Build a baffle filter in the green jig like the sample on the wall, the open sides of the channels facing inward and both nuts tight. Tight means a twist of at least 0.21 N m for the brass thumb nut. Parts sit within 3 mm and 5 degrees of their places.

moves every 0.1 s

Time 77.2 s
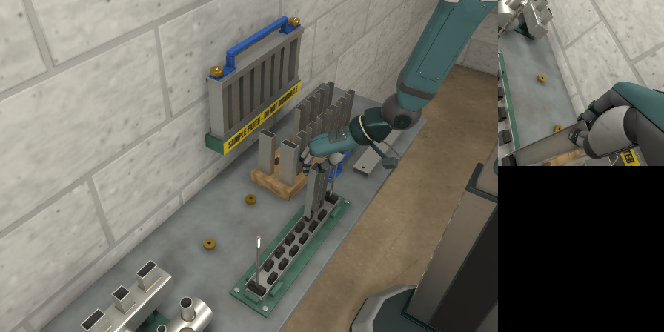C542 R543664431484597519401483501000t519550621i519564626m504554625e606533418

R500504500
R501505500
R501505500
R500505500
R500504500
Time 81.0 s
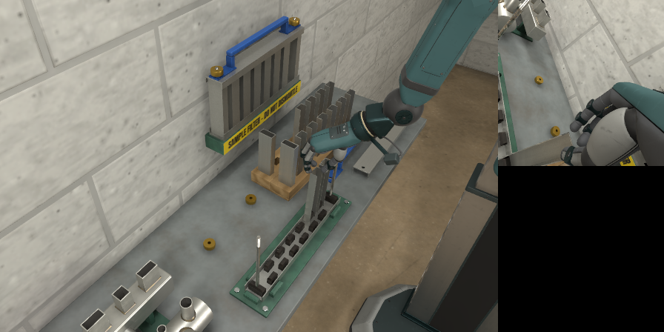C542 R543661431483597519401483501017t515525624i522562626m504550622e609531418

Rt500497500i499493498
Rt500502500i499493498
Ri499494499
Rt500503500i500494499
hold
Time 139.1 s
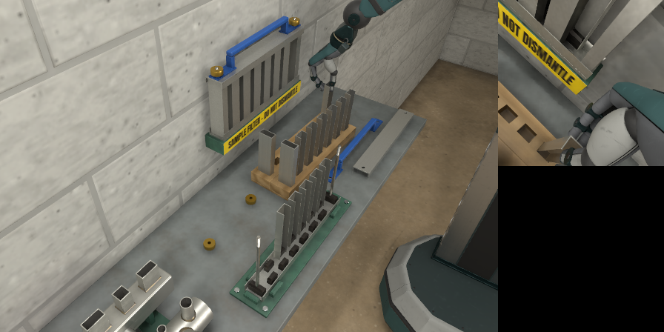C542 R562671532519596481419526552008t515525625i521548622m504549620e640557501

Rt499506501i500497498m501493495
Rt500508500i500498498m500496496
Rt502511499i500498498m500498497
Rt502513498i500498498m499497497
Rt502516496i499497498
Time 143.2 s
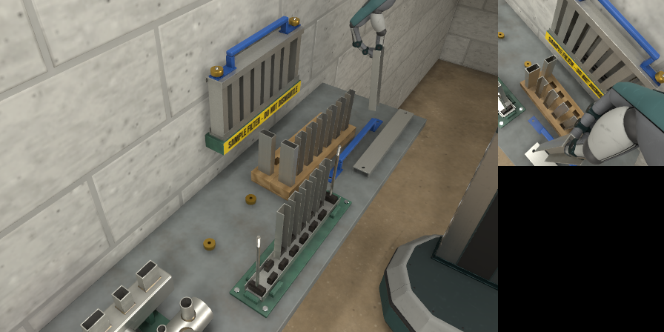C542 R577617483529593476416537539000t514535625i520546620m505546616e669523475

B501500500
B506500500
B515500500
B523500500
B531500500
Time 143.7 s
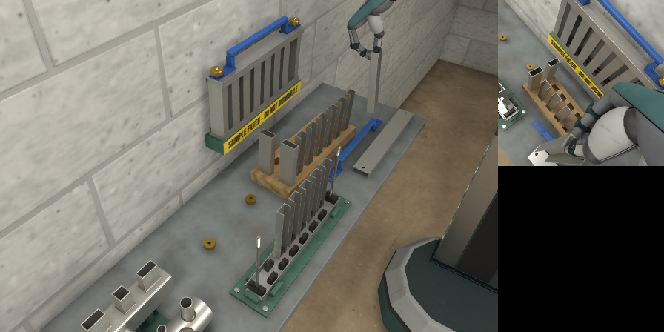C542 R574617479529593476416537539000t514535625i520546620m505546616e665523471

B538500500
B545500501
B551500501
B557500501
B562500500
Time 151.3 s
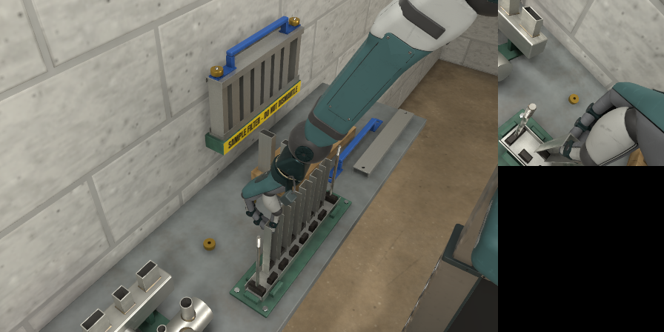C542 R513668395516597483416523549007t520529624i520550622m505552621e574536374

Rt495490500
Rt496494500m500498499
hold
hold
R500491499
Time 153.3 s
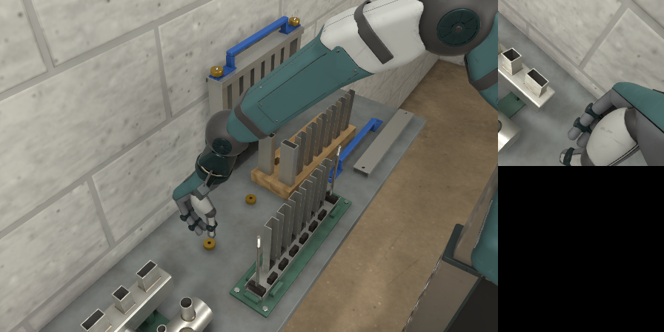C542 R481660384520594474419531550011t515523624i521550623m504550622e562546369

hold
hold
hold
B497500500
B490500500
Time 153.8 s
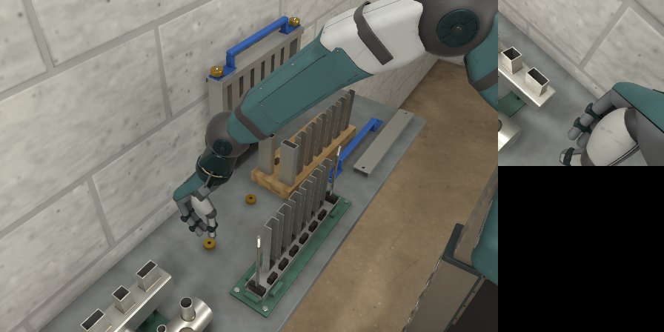C542 R482661385520594474419531550011t515523624i521550623m504550622e562546370

B483500500
R501499502 B476500500
B469500499
B462500499
B456500499
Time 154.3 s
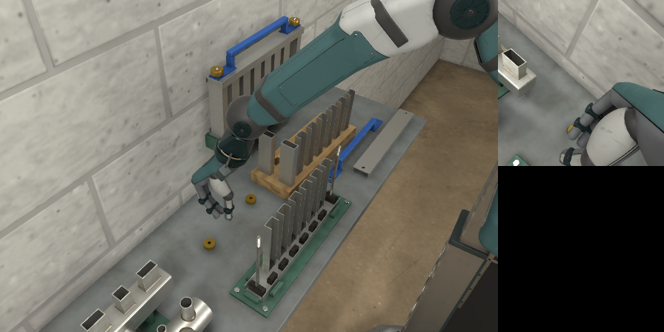C542 R490660398520594474419531550011t515523624i521550623m504550622e570546381

B450500499
B444500499
B440500499
B436500499
B432500499
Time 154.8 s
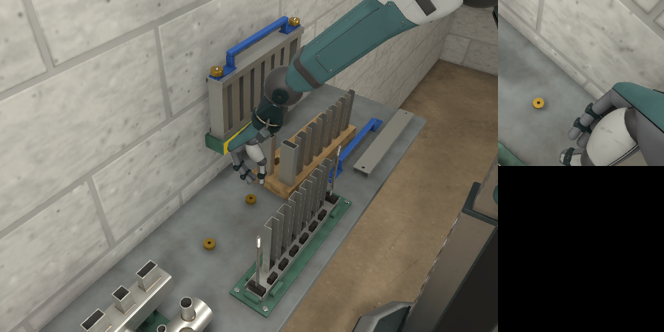C542 R508660424520594474419531550011t515523624i521550623m504550622e586546405

B429500499
B427500499
B425500499
B425500499
B425500499
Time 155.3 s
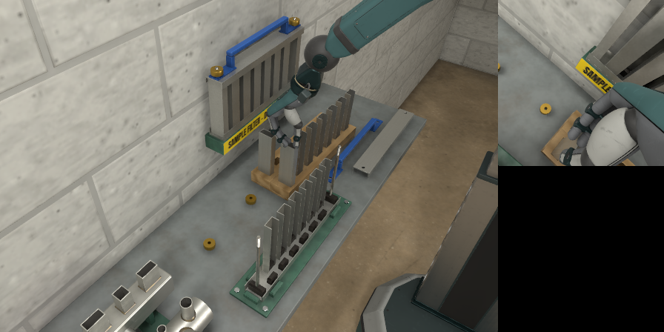C542 R530660456520594473419531550011t515523624i521550623m504550622e608546437

B425500499
B426500499
B428500499
B432500499
B435500499
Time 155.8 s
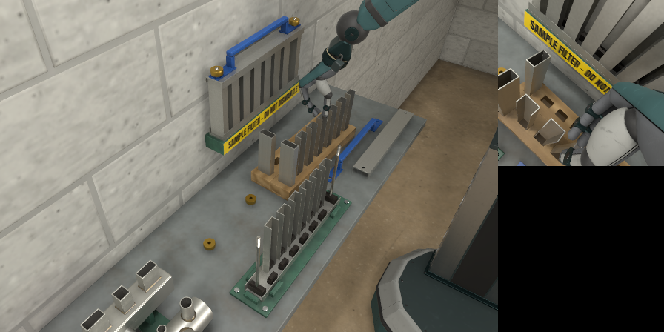C542 R552660487520594473419531551011t515523624i521550623m504550622e630546468

B439500499
B443500499
B448500499
B454500499
B461500500
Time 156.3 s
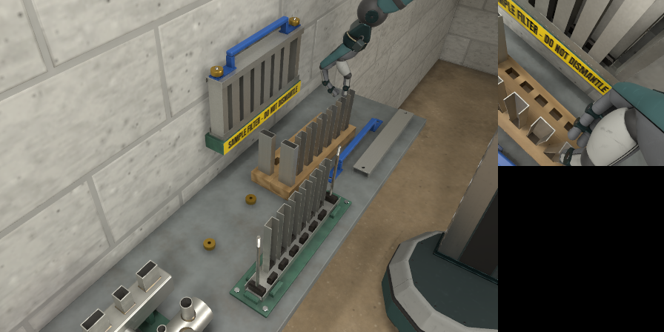C542 R567660510519594473420531551011t515523624i521550623m504550622e647546492

B467500500
B473500500
B480500499
B488500500
hold
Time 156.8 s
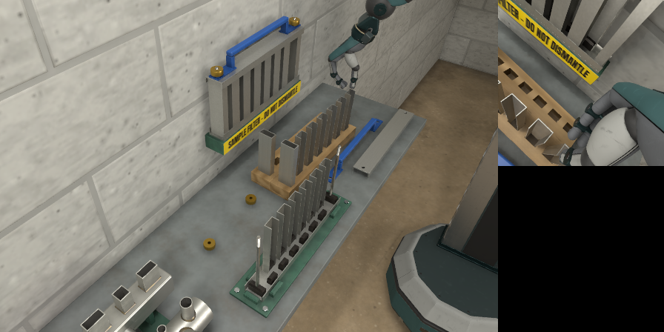C542 R574660519519594473420531551011t515523624i521550623m504550622e654546503

hold
hold
hold
hold
R503504504
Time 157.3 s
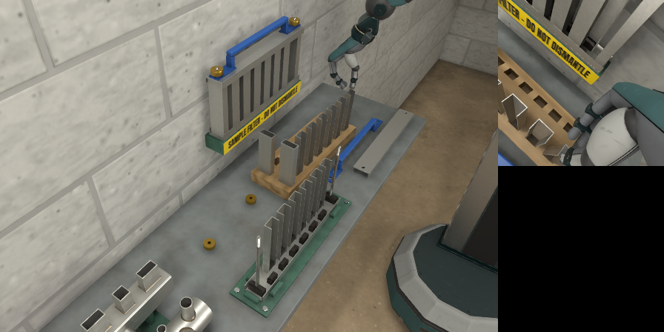C542 R574660519519594473420531551011t515523624i521550623m504550622e654546503

R505508507501499500500
R505513507
R503517504
R501519501
R500518500
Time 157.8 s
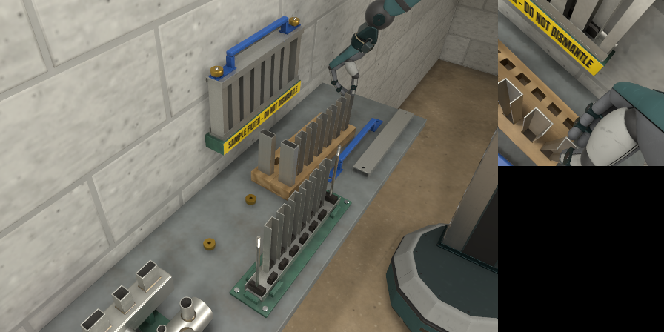C542 R575668521520595474419531550011t515523624i521550623m504550622e652549505

R500511500
hold
R500500500
hold
Rt500508500i500497498m501495496
Rt498505501m501493495
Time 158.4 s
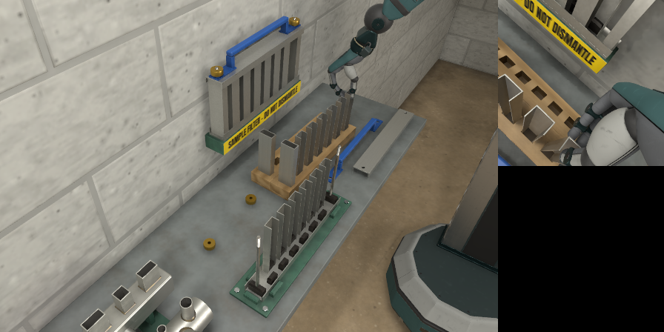C542 R575670521520595474419531550009t515525624i521549622m504549621e651551505

Rt498505501i500497498
Rt499507500i500497498m500496496
Rt501510499i500497498
Rt502511499i500497498m500498497
Rt502512498i499497498m500497497
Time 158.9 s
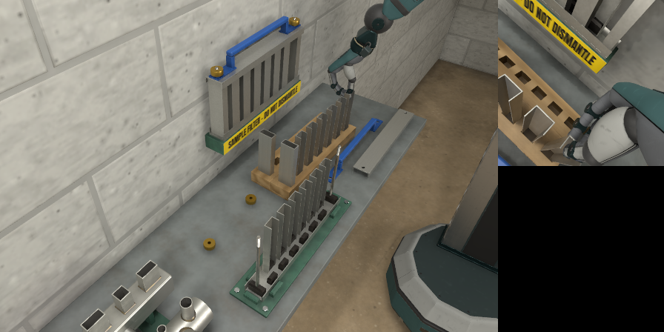C542 R575670521520595474419530550000t514532626i521546620m505544616e651551505

Rt502514497
Rt502518495
Rt501519494m499495496
Rt500519493m499494495
Rt499520493i500497498m499495496
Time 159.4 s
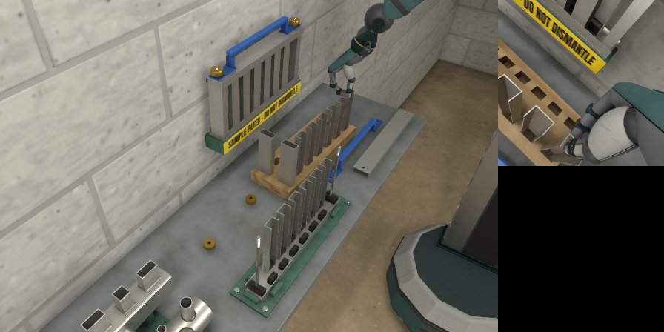C542 R575670521520595474419530550000t515535625i520546620m505546616e651550505

hold
R500499500
R500492500
R500483500
R502475499501497499500
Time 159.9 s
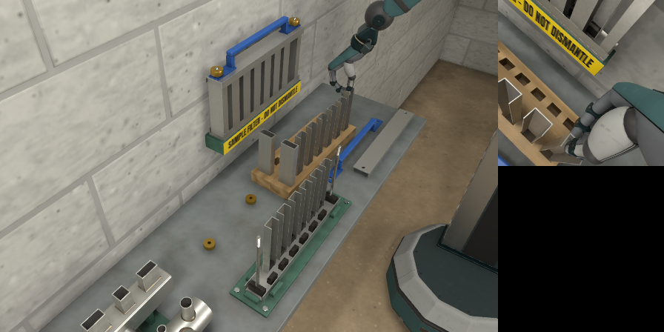C542 R575667521520595474419530550000t515535625i520547620m505546616e652549505

R505472499502491497500
R509475498504481493500
R512479496506472491500
R516481495507465490500
R519481495507461489500
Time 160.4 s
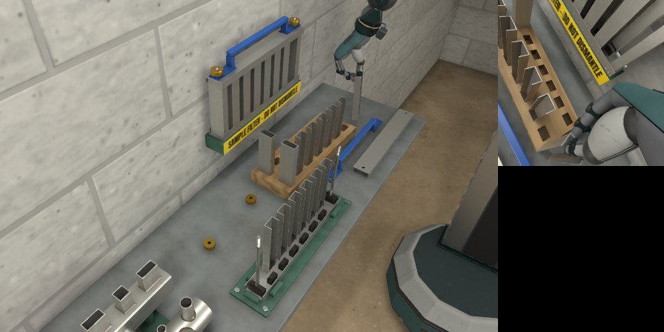C542 R581655521537593494409537520000t514535625i520547620m505546616e657542502

R520481495506459488500
R520481494505458488500
R520481494504458489500
R522481494503459490500
R523481495501459490500
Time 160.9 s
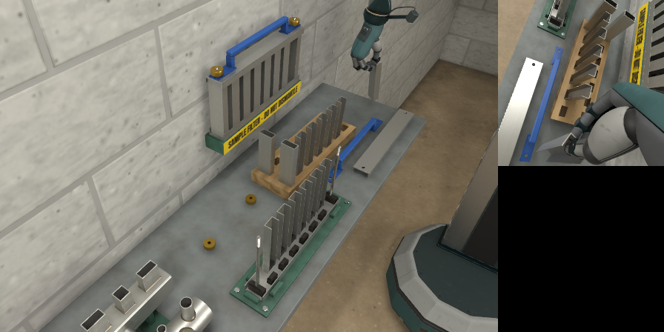C542 R592645520543584534426554460000t514535625i520547620m505546616e661537499

R523481495500458490500
R523481495499458490500
R523481495498459490500
R524481496496459491500
R525480497495458491500
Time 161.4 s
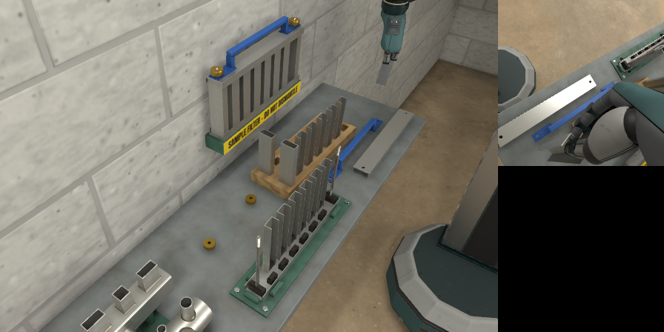C542 R602636518523579556476561424000t514535625i520547620m505546616e669531496

R525479497494458491500
R525479497492459491500
R525479497491459492500
R525479497490460492500
R524479498488462492500
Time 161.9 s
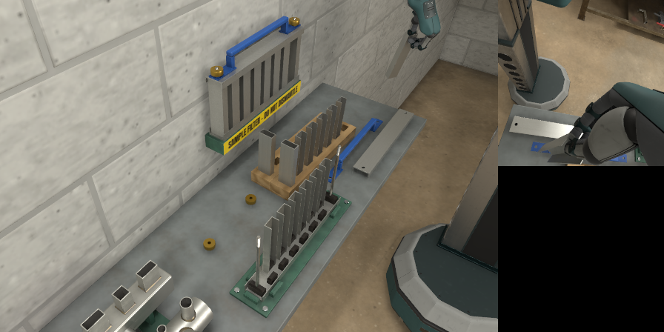C542 R615624517489587549550547427000t514535625i520547620m505546616e679524493

R522480498488465493500
R517483498489471495500
R513487498491478496500
R507493498495488497500
R502498499
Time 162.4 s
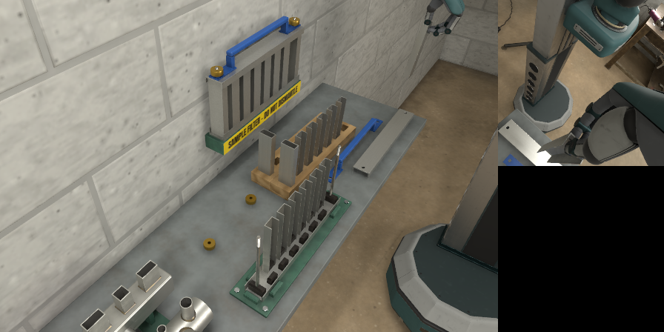C542 R623617516479594525582531452000t514535625i520547620m505546616e686521493

hold
hold
hold
B503500500
B509500500
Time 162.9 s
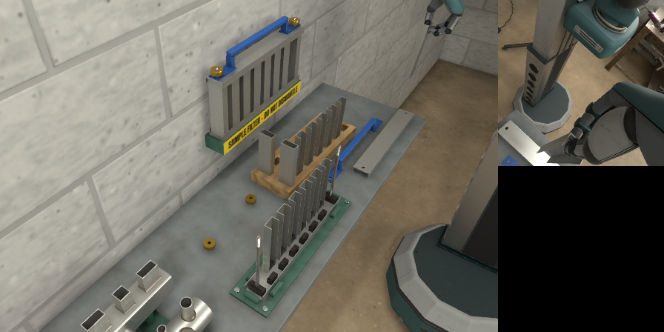C542 R623617516480595525582531452000t514535625i520547620m505546616e686521493

B517500500
B524500499
B530500499
B536500499
B543500500
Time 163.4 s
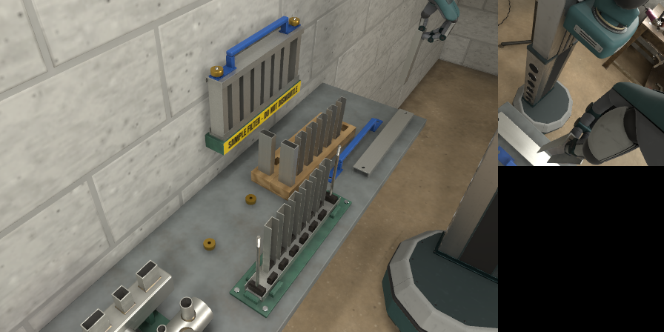C542 R617617507480595525582531452000t514535625i520547620m505546616e678521482

B549500500
B554500500
B558500499
B563500499
B567500499
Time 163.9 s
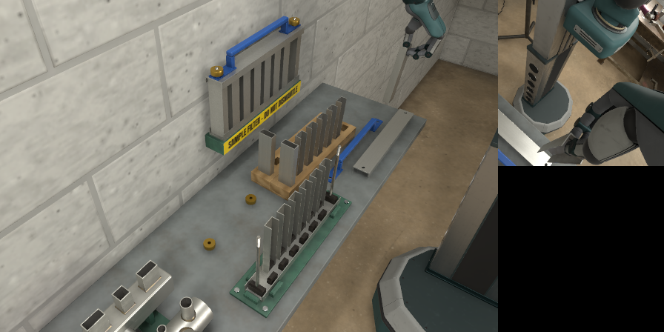C542 R599617482480595525582531452000t514535625i520547620m505546616e661521459

B570500499
B572500499
B574500499
B575500499
B576500499
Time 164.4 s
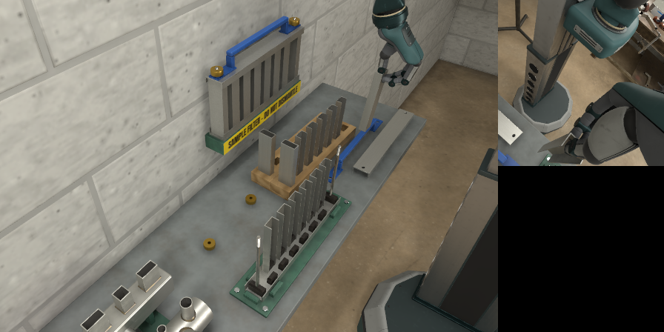C542 R577617451480595526582531452000t514535625i520547620m505546616e639521428

B576500499
B575500499
B574500498
B572500498
B569500499
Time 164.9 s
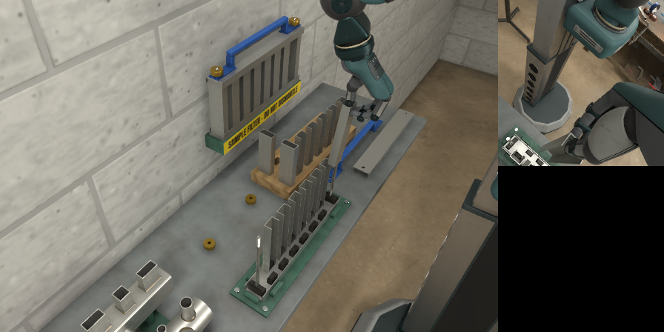C542 R554617420480595526582531451000t514535625i520547620m505546616e617521397

B565500499
B561500499
B556500499
B552500499
B546500499
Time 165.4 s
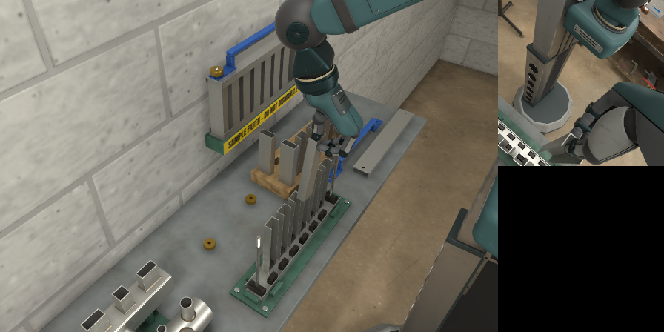C542 R536617395480595526582531451000t514535625i520547620m505546616e598521371

B540500500
B534500500
B528500500
B521500500
B514500500
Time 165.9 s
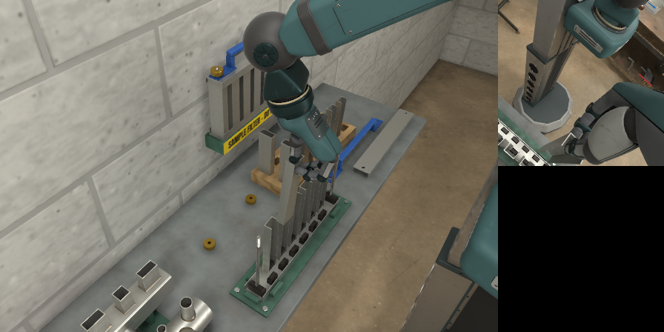C542 R526617381480595526582531451000t514535625i520547620m505546616e588521358

B507500500
hold
hold
hold
hold
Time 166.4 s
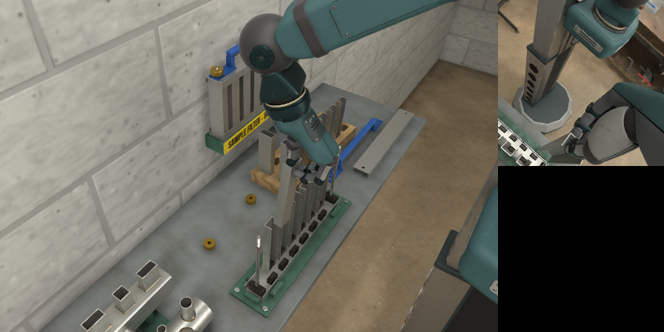C542 R525617380480595526582531451000t514535625i520547620m505546616e587521356

R499509500
R499521500499499499500
R499533501499498498500
R498541501498498498500
R498547501498497498500
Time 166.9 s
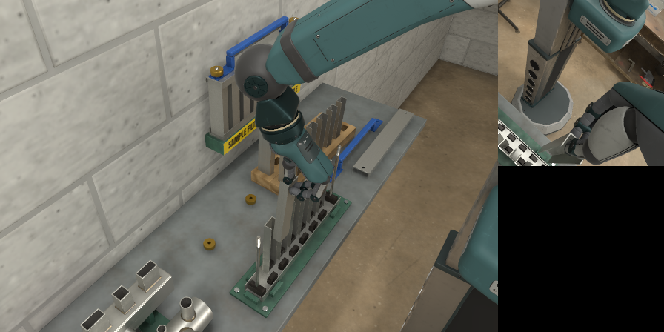C542 R524630380482595524583528452000t514535625i520547620m505546616e580524358

R498549501498497498500
R497546501
R497541502499499499500
R497534503
R496527503
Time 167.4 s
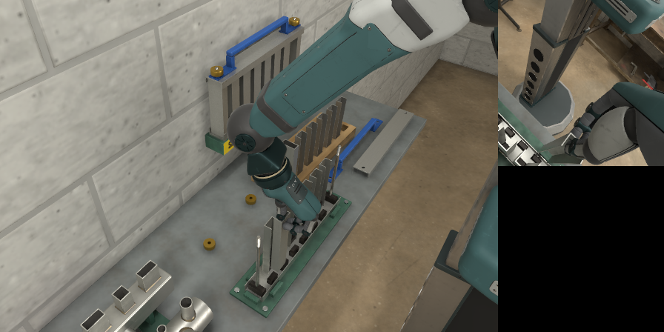C542 R523653381484597521586524454000t514535625i520547620m505546616e566534363

R495522503
R496519503
R498511502
hold
hold
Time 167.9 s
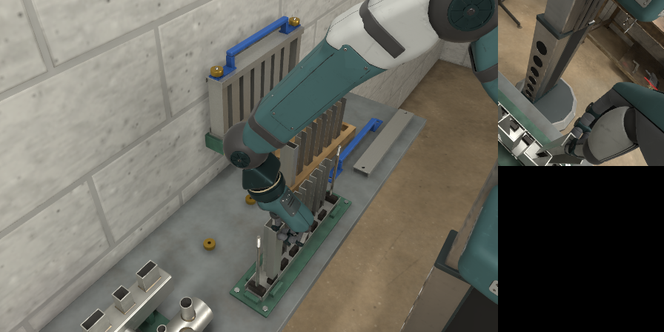C542 R521661382484597521585524454000t514535625i520547620m505546616e562539364

R500500500
hold
R499500501500501500500
R498500502
R498501502
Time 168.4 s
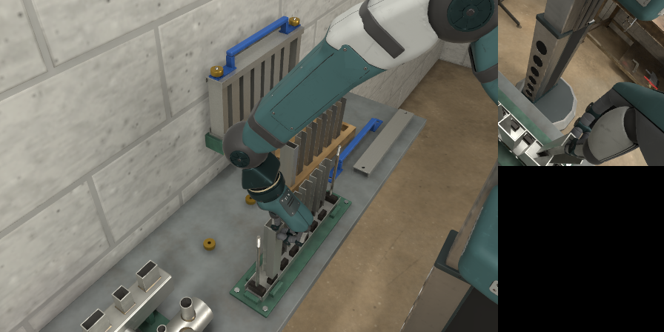C542 R521661383484596521585524453000t514535625i520547620m505546616e561539365

R499504501
R500505500
R500505500
R500504500
R500504500
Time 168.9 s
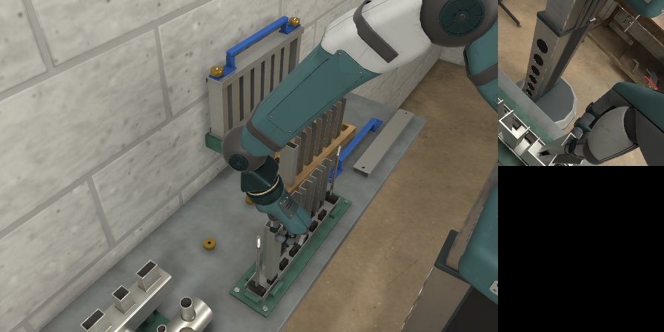C542 R520663383484596521585524453000t514535625i520547620m505546616e560541365

R500505499
R500505499
R500505500
R500505500
R500505500
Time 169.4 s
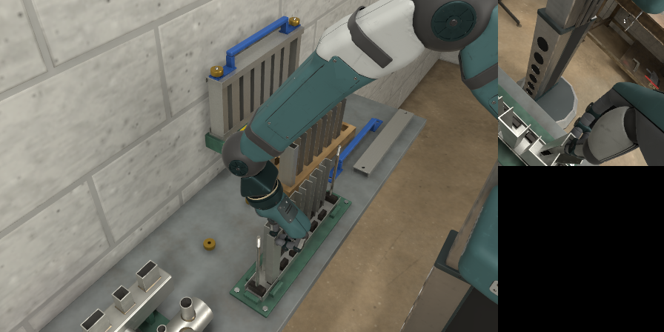C542 R520666383484596521585524453000t514535625i520547620m505546616e558542366

R500505500
R500505500
R500505500
hold
R500501499
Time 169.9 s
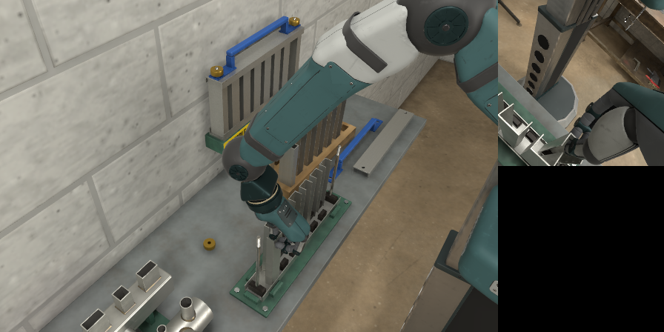C542 R520669383484596521585524453000t514535625i520547620m505546616e557544366

R500500500
hold
hold
hold
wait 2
Rt502493500i500503502m500504504
